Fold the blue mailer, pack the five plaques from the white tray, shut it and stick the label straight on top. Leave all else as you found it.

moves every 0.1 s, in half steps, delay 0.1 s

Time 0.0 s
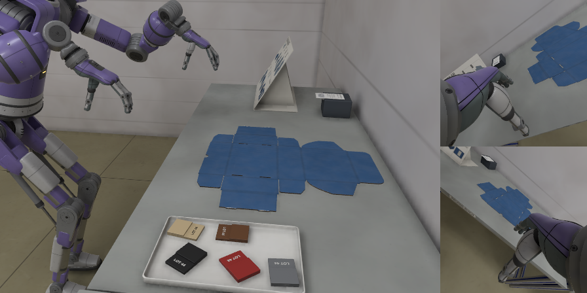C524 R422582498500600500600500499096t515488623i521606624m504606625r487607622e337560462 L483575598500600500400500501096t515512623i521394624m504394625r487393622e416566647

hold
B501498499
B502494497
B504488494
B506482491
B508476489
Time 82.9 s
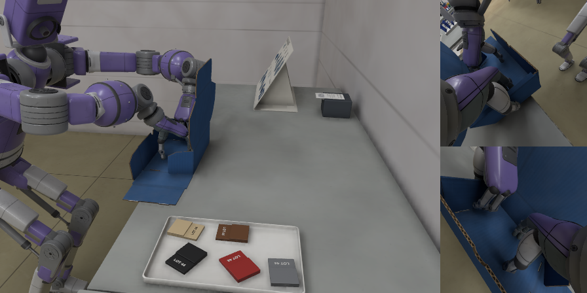C524 R467626511501600500597499524065t514506624i521587625m504586625r488588621e406566440 L472620546505597522527478594007t515465624i524443625m506445623r489455558e432574612

L512478502485490502500i500502499r500501499
Rt503499501 L506490500482496505500t499485495i500504499m500503499r500501499
Ri501502500 L504494501480498504500m500505498
Ri501502501m500504502 L504494501482500503500
L504494499489500501500t499487495
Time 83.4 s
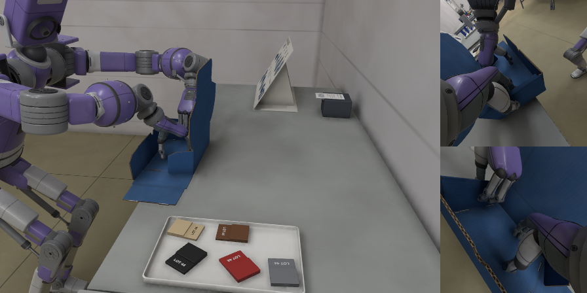C524 R467626511500600500597500524065t514506624i521587625m504586625r488588621e406566440 L473617546501600508521492597005t515462624i525442625m507443624r489457556e430576616

Rt503498501 L502496499496500501500
Rm500505501
Rt503498501 Lt499486495m499506497
Rt504498500
Rt502501500m500501500 L501498498502496501500
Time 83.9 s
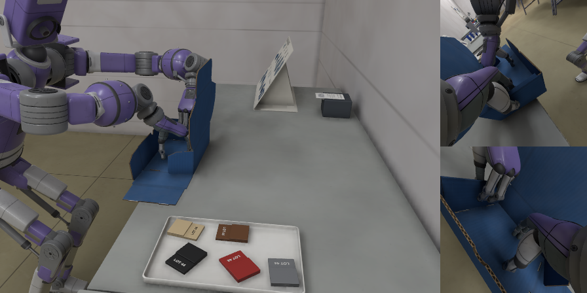C524 R467625511500600500597500524065t514507625i521587626m504586625r488588621e406566440 L473617546501600505521495598005t515462624i525442626m506443624r489457555e429576617

Rt501506500i500498500m500499500 L501498498502494499500
Rt501512500i500495500m500497500 L501502498502496499500e501490504
Rt501510500i500496500m500498500 L502506499
Rt501508500i500497500m500499500 L502510499
Rt501505500i500498500 L502514499
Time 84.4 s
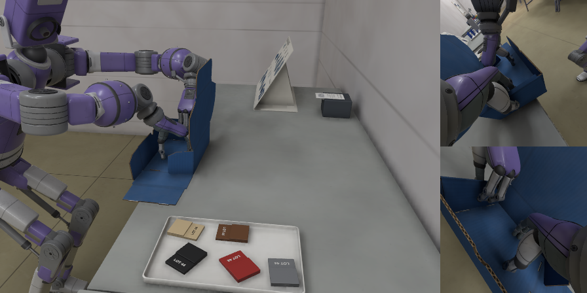C524 R467626511501600500597499524065t514507624i521588626m504587625r488588621e406566440 L473617546502600506518494598005t514462624i525443625m506443623r489457555e429575618

Rt501504500 L502518501
Rt501503500i500499500m500499500 L502524501
Rt501502500m501500500 L502528501
L502532501t503485495i498507498m500504500
Rt501501501 L502536501
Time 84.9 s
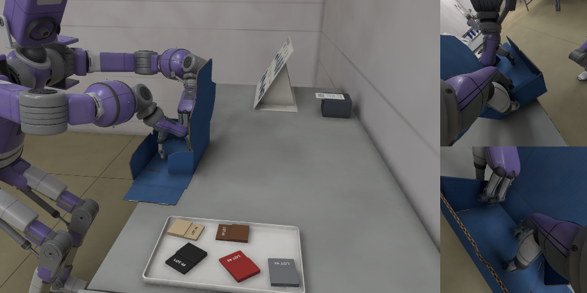C524 R467626511501600500597499524065t514508624i521588625m504587625r488588621e406566440 L473618546503600506518494598005t514464624i524444625m506444623r489457554e429576618

Rm500500501 L501538502
Rt501500501 L501542502
L501546504
hold
Lm500502499
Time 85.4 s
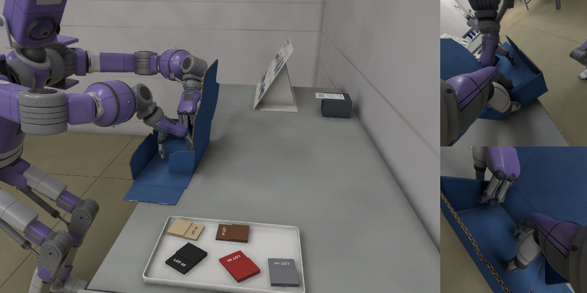C524 R467626511500600500597500524065t513508624i521588625m504587625r488588621e406566441 L473619546505600506519494598005t515465625i524446625m506446624r489457552e429576618

hold
hold
L502544507
L502546507
L500546506501498509500
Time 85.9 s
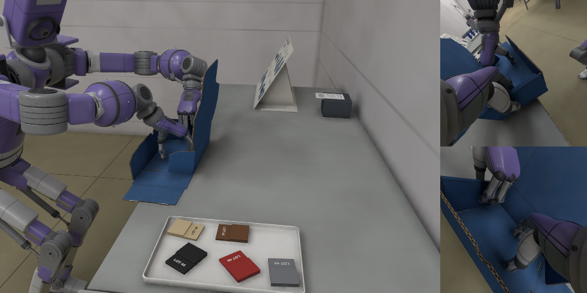C524 R467626511500600500597500524065t513508624i521588626m504587625r488588621e406566441 L474619545505600506519493598005t515466625i524446625m506446623r489457552e429576618

L500548506
hold
L502550507
Li499504498
hold
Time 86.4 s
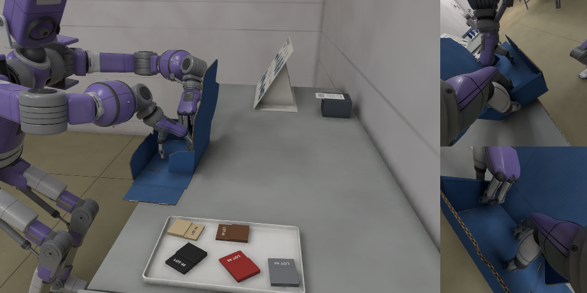C524 R467626511500600500597500524065t513508624i521588626m504587625r488588621e406566441 L474619545505600506519493598005t516466625i523446624m506446623r489458552e429576618

hold
L501538509
L500528508503498509500
L500518506
L501508504502498507500
R497534497499500502500 L501508504505498506500
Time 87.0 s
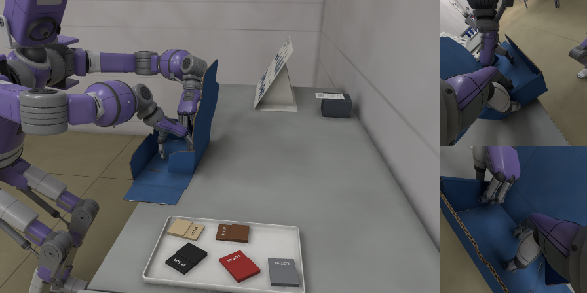C524 R467626511500600500597500524065t513507624i521587626m504586625r488588621e406566440 L473619546504600508518492598005t515465625i524445624m506445624r489457553e429576617

L501508502505500506500m500503498
L501514502505500506500t502484494i498507497m499504497
L501518502
L501524502
L501528502
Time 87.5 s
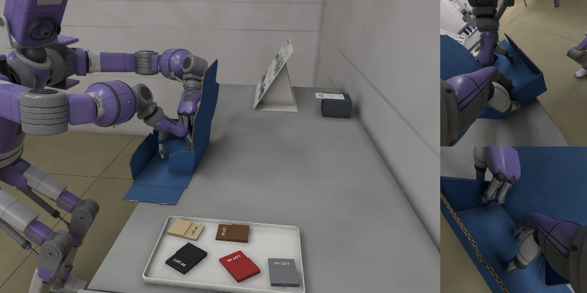C524 R467626511500600500597500524065t513507624i521587626m504586625r488588621e406566440 L473619546504599510518489598005t515464625i523445624m506444623r489457553e430576616

L501532504
L501536504i499505498m500503499
L501542504
L501546504
L500550506
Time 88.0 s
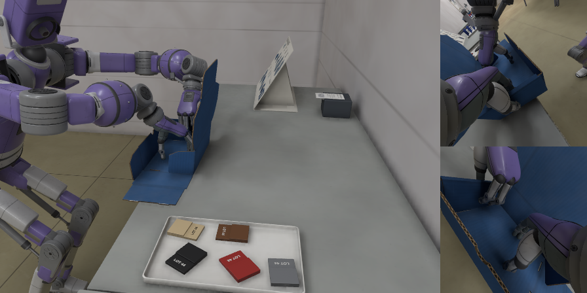C524 R467626511500600500597500524065t513508624i521587626m504587625r488588621e406566441 L474619545505599510518489598005t515466625i523446624m506445623r489458552e430576616

L500554506
Li500504499
hold
L500550508501498509500t501481494
hold
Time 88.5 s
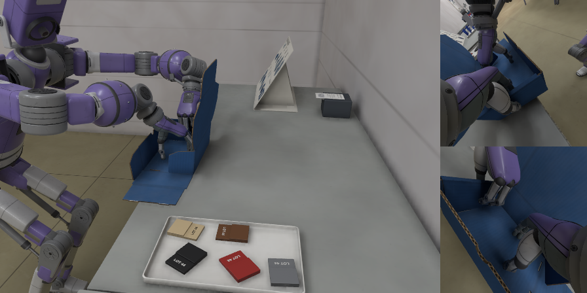C524 R467626511500600500597500524065t513508624i521588626m504587625r488588621e406566441 L474620545506599510518489598005t516467625i523447624m505446622r489458551e430576616

hold
hold
L500544508e498510501
L500538508t501486496i499502499m500501500r500499504
L501532509t500495499i500501500m501500500r500500501
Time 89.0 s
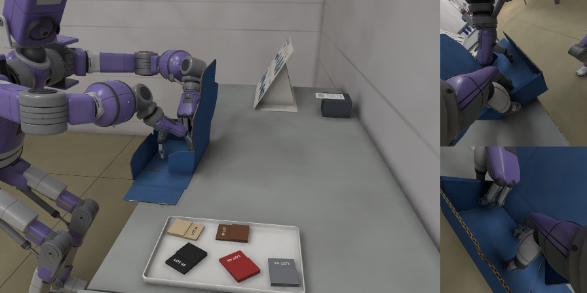C524 R467626511500600500597500524065t513508624i521588626m504587625r488588621e406566441 L474620545506599511518488598005t515467625i523447624m505447622r489458551e430575616

L501528509500498508500t500501500i500499500m500499500r500500499
L501522509498498508500t500501500i500499500r500501500
L501514511t500499500i500500499m499500500r500500501
L501508511t501498499i500499500m500499500r500500501
L503504509496498505500t501500500i500496501m500496501r500501502
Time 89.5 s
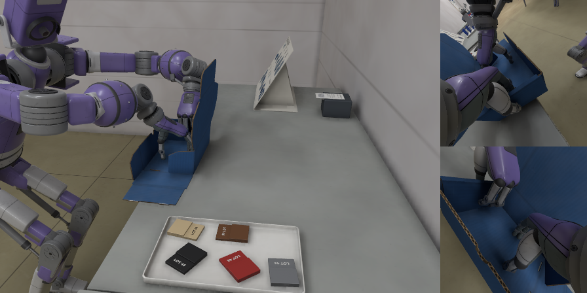C524 R467626511500600500597500524065t514507624i521587626m504586625r488588621e406566440 L473620545503599510519489598009t515470625i523446623m505446622r489458551e430576616

L503500509t500506499i501489501m500490501r501502506
R497530497 L503492509t500502499i501494501m500494502r501502510
R499512498499498502500t502499500i500501500m500502500r500501500 L502466507495498503500t500505500i501491501m501491502
R499488498499494502500t502497500i500503500m500504500r500502500 L503442503491498503500t500508500i500489501m501488502r500500509
R498460499t501496500i500504500m500505500r500503500e494472494 L502430501489498503500t500509500i500488501m501488501r500500507
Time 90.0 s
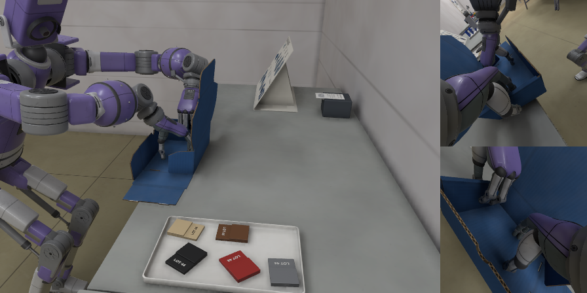C524 R467625511499600500597501526067t515506624i521588626m504588625r488589621e406566440 L473612546501600506518494598027t515475625i524433625m506433625r490460562e429574618

R496432501500496500500e493456496 L498432499491494501500t500499500i500499500m500499500r500500504
R491420501t500498500 L495452490494474500500t500501500i500498500m500499500
R488416498t500497500i500503500m500503500r500503500 L490476478496452501500t500506500i500494500m500494500e487482527
R481426486500506500500t500493500i500507500m500507501r500507500 L486490471498438501500t500514500i500486500m500486500
R475446467500512500500m500506500 L483498468498430499500t500513500i500488500m500488500
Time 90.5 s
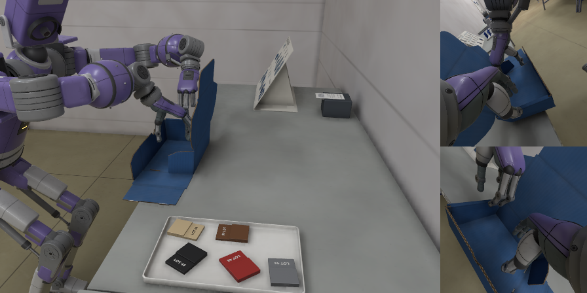C524 R465606511500600500596500527076t515502625i521592626m504592625r488592621e402555438 L472601543500600501492499600042t515481625i524424626m506424626r490460566e427568623

R466470441500518500500 L480504463500422500500
R457490422500522500500 L481506461500420500500
R454498413499526502500e435498446 L485514462498426499500
R454500411499528502500e432500450 L489524467498436499500
R454500411499526502500e427506452 L496540480498458499500
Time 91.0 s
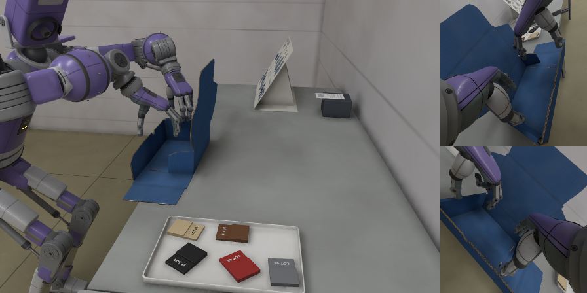C524 R454600492500600500600500507086t515496625i521598626m504597625r488598621e387554425 L467603533500600500430500571063t515492625i524415626m506415626r490460566e428564621

R458500420499524502500 L502556488498478499500e509520486
R473500452499516502500 L508582494499490502500e505532491
L511596497
L511580499
R502502501 L504556499
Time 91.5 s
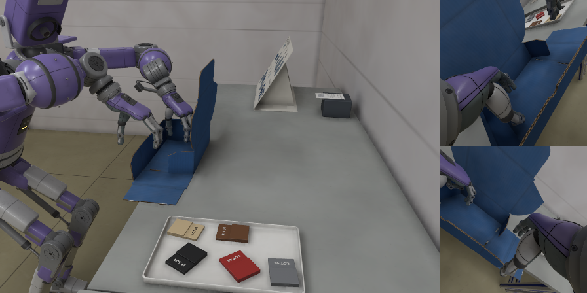C524 R447600478499600500600501492086t515496625i521598626m504597625r488598621e377555419 L469622531499600500420499559063t515492625i524415626m506415626r490460566e429573618

L500538500
L498532501
L499534504t500499500m500498500
L497536503
Lm500497501
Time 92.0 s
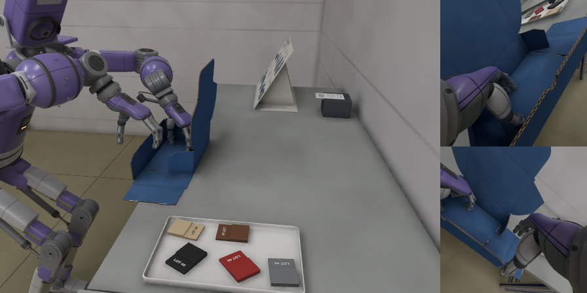C524 R447600478499600500600501493086t515496625i521598626m504597625r488598621e377555419 L469626530500600499420501559063t514494624i524415625m506416625r490460566e429575618

L497534503502500501500t501497501m500496501
Li500498500m501496501
hold
R504502499 Lt501497500m501496501
R507502498 Lt501496500m501496501
Lm501495501
Lt502496500
Li500498500
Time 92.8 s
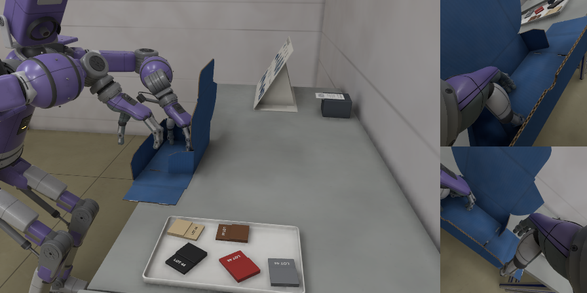C524 R447600478499600500600501493086t515496625i521598626m504597625r488598621e377555419 L469626530501600499420501560063t514493624i524415625m506415625r490460566e429575618

Lt502495501
R504526499 L499534504
R509570497501500498500 Lm501495502
R519586491501502498500
R532568485500506500500 Lt502495501
R546536487500510500500
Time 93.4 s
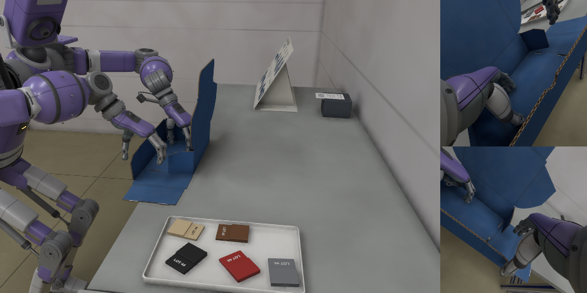C524 R451614476500600500600500490086t515496625i521598626m504597625r488598621e379561419 L469626530500600500420500560064t515493624i524414625m506415625r490460566e429574618

R557514492500510500500 Lm500494502
R556504507500510500500e544494526 Li500501500
R543504530500508500500e549488532 Lt502494500
R528502551t501497500i500504500m500504500r500504500 Lm501493501
R519502562499502498500t502496500
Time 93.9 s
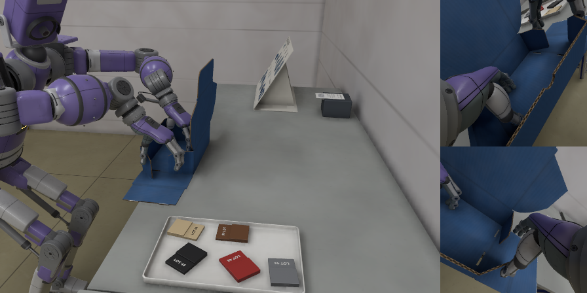C524 R462616483500600500599500483092t513494624i521601626m504599625r488600621e391560426 L469626530500600500420500560063t515493624i524414625m506415625r490460566e429574618

R514502563
R513502567500502500500t504498500 Li500501500m500493502
R511502560 Lt503493501
R508502555t506499500i502500500e535492536
R505502537
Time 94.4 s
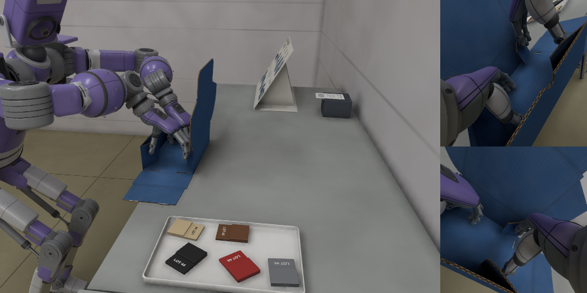C524 R465616499501600500598499482093t516493625i521601626m503601625r488601621e402560437 L469625530500600500420500560063t515492625i524414625m506415625r490460566e429574618

Ri501500500
hold
Rt501498500i499500500 Lt503493500m500492502
R500502479t500498500
R497502441500496500500 Lm501492502
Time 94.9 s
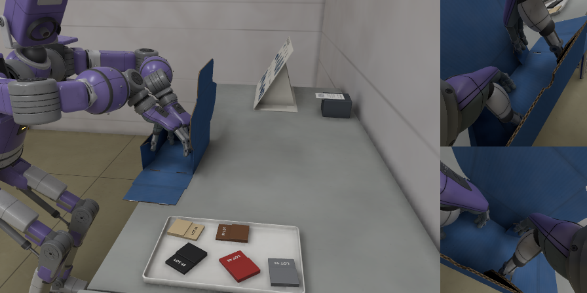C524 R464615498501600500598499482094t518492625i521601626m504601625r488601621e402560437 L469625530500600500420500560063t515492624i524415625m506415625r490460566e429575618

R492498412500490500500t498499500m501501501
R486492404501482502500e420502434
R472494406502474501500t498501500m500499500e404500433
R452504410502466494500
R434514417503460490500 Lm500492502
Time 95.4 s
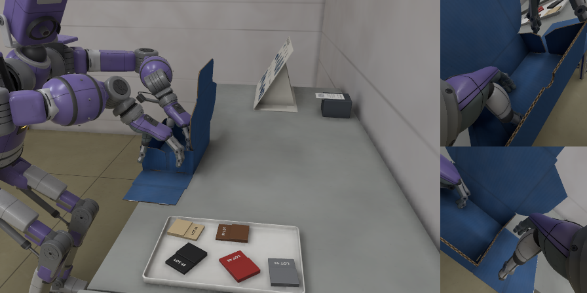C524 R457614474503600501600497502094t515492624i521601626m504600625r488601621e378562419 L469625530501600500420501560063t515492624i524415625m507415625r490460566e429574618

R421520423505456489500t500501500
R419522429505456489500
R421522432505458489500
R424524433505458489500
R426524433505458491500e395518509
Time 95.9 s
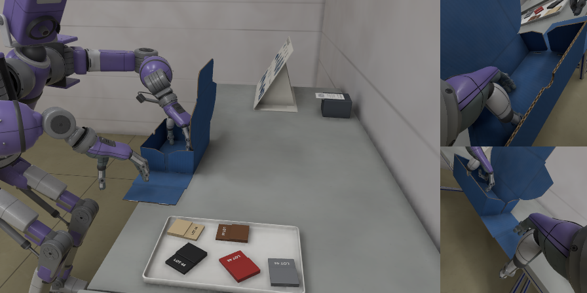C524 R434619454513599508590485542093t515493624i521601626m504600625r488601621e339568411 L469625530501600500420501560063t515492624i524415625m506415625r490460566e429574618

R428522434505460491500e412518515 Lt503493500
R428520436505458491500e426518517
R431520439505460491500e447516515
R454514459504472495500
R481508481502486499500 Lt503492501m500491502
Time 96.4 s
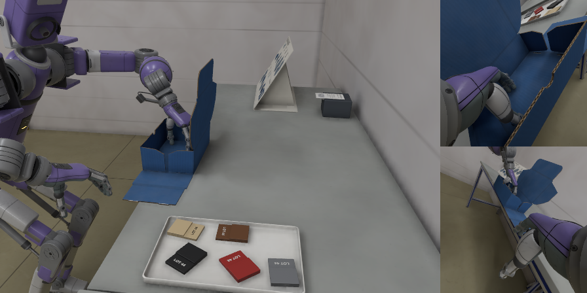C524 R416624439518597516569476568093t515493624i521601626m504600625r488601621e321572415 L469626530501600500420501560063t515492624i524415625m506415625r490460566e429575618

R497504495
hold
hold
hold
Rt505503501i501503499m500501500
Rt533523501i502511495m500509499r499503500 Lm500491501
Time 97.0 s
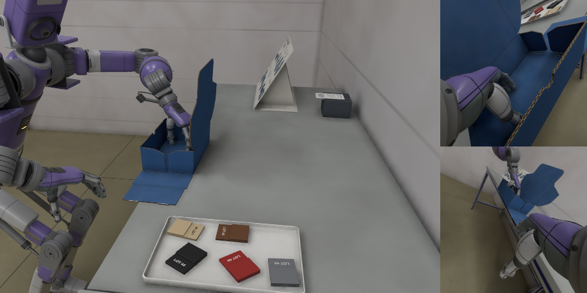C524 R415624439517597517568476569093t516493624i521601626m504600625r488601621e321573415 L469625530501600500420501560062t515492625i524415625m506414625r490460566e429574618

Rt556552488i504529484m500525496r498515496 Lt504493500
Rt552577468i505537475m500540487r497528489
Rt516584453i504528480m500537483r496534481
Rt488563462m501526482r497526482
Rt481534478i501505494r498514488
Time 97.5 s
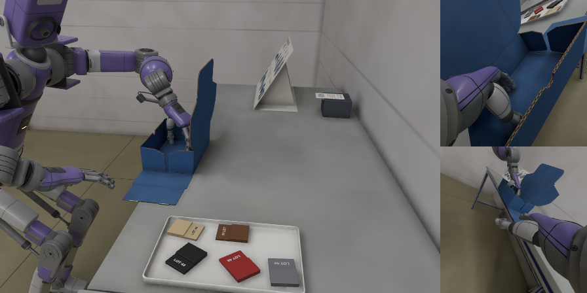C524 R415624439517597517568476569039t571590583i526641601m504647609r483638604e321573415 L469626530500600500420500560063t515492624i524415625m506414625r490460566e429574618

Rt488513492i500502498m500507493r499507493
Rt492505498i500500499m500503497
R499526496502500499500i500500499
R492566491505500497500t497502499i500502497
R490592493506500495500t501500499
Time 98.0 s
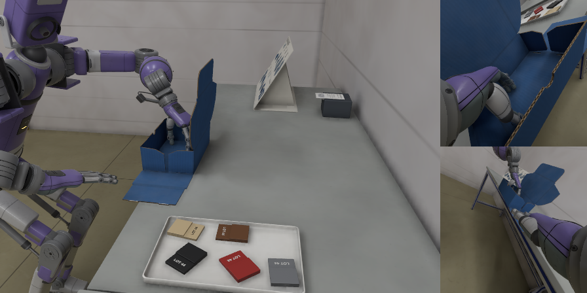C524 R414630438518596519568474569029t556604575i527641599m504653602r483645597e321573415 L469626530500600500420500560063t515492624i524415625m506414625r490460566e429574618

R498590501506500495500 Lm501492502
R512570510503502497500t501500500
R527546515501502498500t498500500
R542524521501502498500
R551508524t499500500 Lm500492502
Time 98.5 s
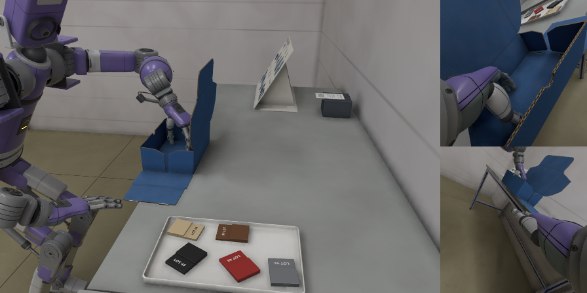C524 R420647442522595522567469567031t557603574i527643597m504653602r483645597e330573413 L469626530501600500420501560063t515492624i524415625m507414625r490460566e429575618

R546486520
R532456512t499501500
R532434504500496500500t498501500
R543428496502492501500t501500500
R553430497502486501500t499500500
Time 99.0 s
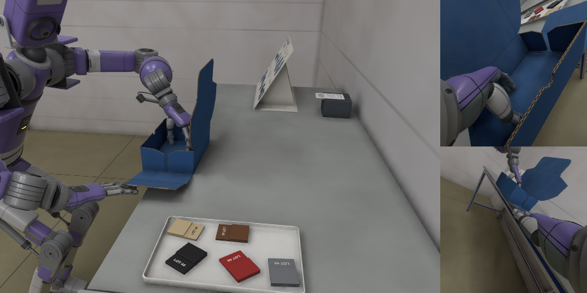C524 R429634444521595523565469569029t556604574i527643597m505653602r483645597e337571411 L469625530501600500420501560063t515492624i524415625m506414625r490460566e429575618

R552432501500478500500
R551432510500474500500t499500500
R552436520500474500500
R553442531500474500500
R552448541502476501500i500501499
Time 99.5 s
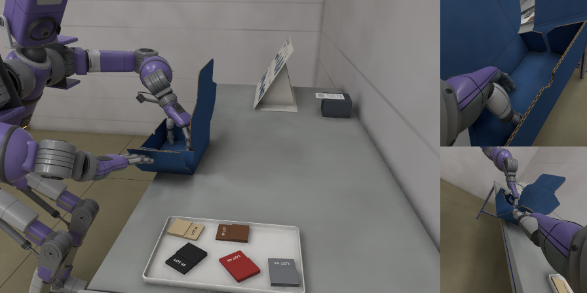C524 R442616448516595527547469582029t555604574i527643597m505652603r483645597e354566412 L469625530501600500420501560063t515492624i524415625m506414625r490460566e429575618

R547456550501480502500m500502498
R539470556499484502500
R531480549500488500500
R518492529m500502498
R509498511
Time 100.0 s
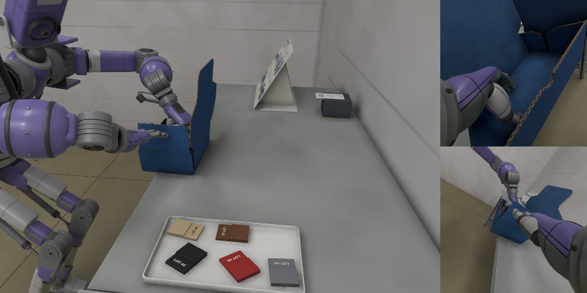C524 R450607461511595529536469588030t555604574i527644596m505654602r483645597e368562415 L469625530501600500420501560063t515492624i524415625m506414625r490460566e429575618

R503500503500500500500
Rm499502497
hold
Rm500502497
Rm500499500
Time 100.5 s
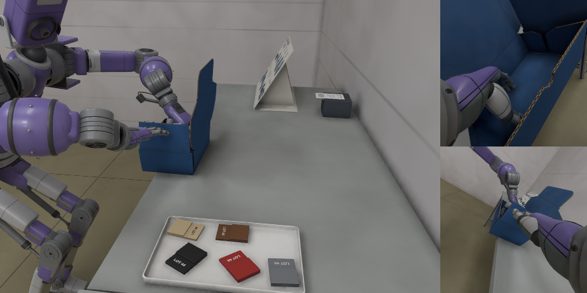C524 R450607461512595529536469588031t555604574i527644596m504655600r483645597e368562415 L469625530501600500420501560063t515492624i524415625m506414625r490460566e429575618

R504504499 Lt504493501
R505506497m501499501
Rm501501499
hold
Rm500499501
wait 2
Rt511492505i500495506m500497504r500499502
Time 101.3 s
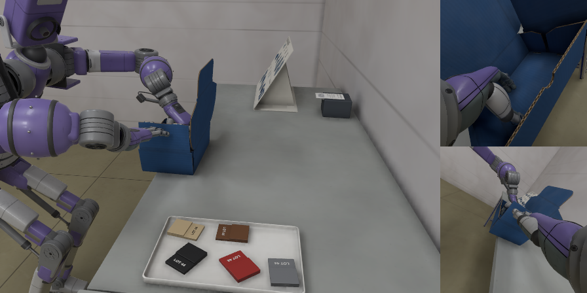C524 R450607461512595529536469588030t556604574i527644597m504654601r483645597e368562415 L469625530500600500420500560062t515492625i524415625m506414625r490460566e429574618

Rt523467521i499488513m501487513r500480515 Lt504494500
Rt514437539i498473523m502471520r504427519
Rt480415545i498472520m502467518r507401485
Rt442414530m502468511r506423455
Rt449443513i499486507m501480505r504467450
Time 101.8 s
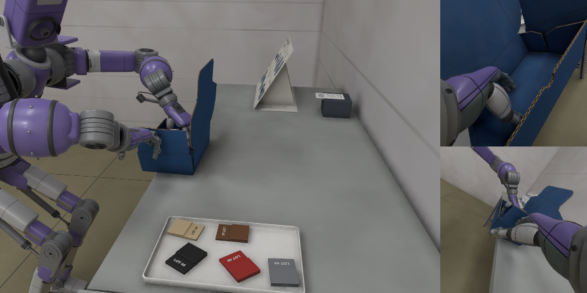C524 R450607461512595529536469588083t551518624i525614621m506617623r489546592e368562415 L469625530501600500420501560063t515492624i524415625m506414625r490460566e429575618

Rt466470499m500486502
Rt488489497m500492501
Rt493495498
Rt497498499 Lm500491501
Rm500501500
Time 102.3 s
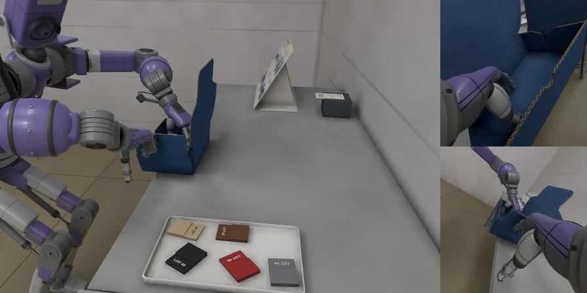C524 R450607461512595529536469588096t515488623i524606624m506602626r490540566e368562415 L469625530501600500420501560063t515492624i524415625m506414625r490460566e429575618

R504502501t499502501i500498501m500499500
R510494509505504497500
R518484518512508495500t500505502i500496501m500498500
R521480521514510494500t500507502i500499500
R522480524515510492500t500511502i500499500m500498500r500500498
R521484527517508491500t500521503i500496501m500493500r500500497
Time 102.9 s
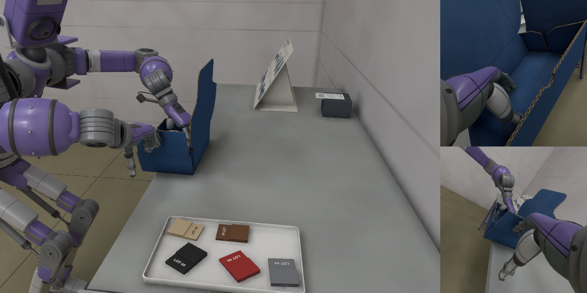C524 R454603466518591537540459582088t515496625i523598627m506599626r490540566e367563414 L469626530500600500420500560063t515492624i524415625m506414625r490460566e429574618

R520492531522506490500t501527501i499492502m500488500r500500497e498526499
R519504541525502487500t501530499i499490502m500486500r500500497e502542501 Lm500492502
R518516550529500486500t502528495i499488501m500486499r500500497e511550504
R519524554529498486500t499485498i501503497m500500499r500500502e517558507
R519528554529496486500t499483499i502496495m500497500r500500505e515578513
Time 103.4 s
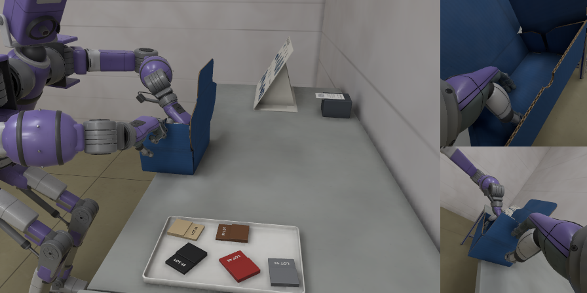C524 R458603477528579554536439570035t516532624i522583629m506582625r490541561e369574415 L469626530500600500420501560063t515492624i524415625m506414625r490460566e429575618

R516524555527498485500t499477500i502505494m500504500e513586519
R515518555522500488500t500493499i502504495m500500501r500500502e513574521
R513516552495498503500t500493500i502511498m500505500e522530515
R510518541460496521500t500500499i501505500m500499500e537478509 Lt504494500
R510518528444494527500t500499500i500501502m500501500e548446508
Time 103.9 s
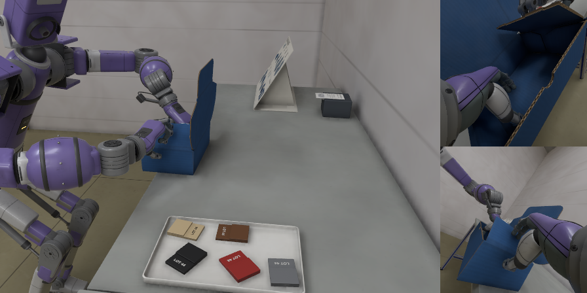C524 R461607492528576558533435569066t515507624i525590622m506586625r490540566e375585419 L469626530501600500420501560063t515492624i524415625m506414625r490460566e429574618

R512520516444494527500t500502500i499494503m500499500e556440515
R510522507451492523500t500504500m500499500
R511524504459490517500t500509500i499493501m500497500r500500499
R511522499469490511500t501519498i499490500m500492499r500500497
R509516499476492509500t501522497i499489499m500489498
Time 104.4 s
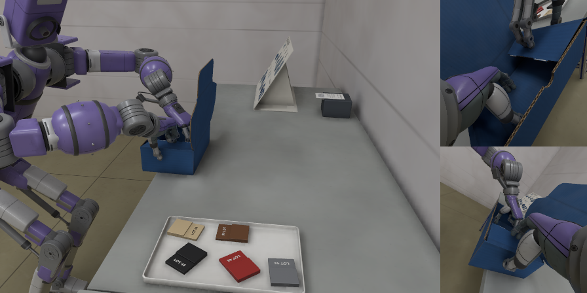C524 R462613493510596525535473590055t515514624i524582625m506584625r490540566e388574425 L469626530501600500420501560063t515492624i524415625m506414625r490460566e429575618

R507514498481492509500t501511499i500495500m500493499r500500497
R508516500481492507500t500509499i500495500m500492500r500500497 Lt504494501
R510516501477490508500t499510499i500495500m500492500
R508514500472488508500i500494500r500501498
R508510500470486508500t499512498i500494499m500495499
